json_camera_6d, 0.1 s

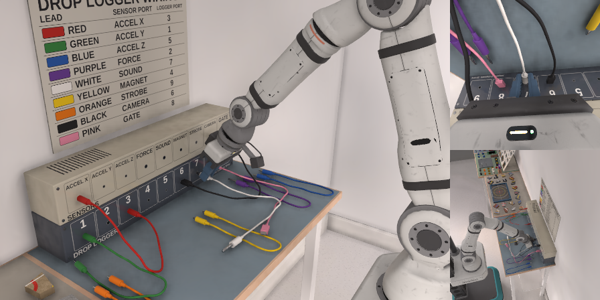R -45 61 1082, -44 65 61, -58 32 -75, 12. Camera 1340, 0 -92 -39
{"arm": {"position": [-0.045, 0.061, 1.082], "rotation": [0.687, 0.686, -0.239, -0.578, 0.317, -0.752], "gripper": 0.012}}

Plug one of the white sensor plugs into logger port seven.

{"arm": {"position": [-0.059, 0.057, 1.091], "rotation": [0.677, 0.701, -0.225, -0.578, 0.317, -0.752], "gripper": 0.000}}
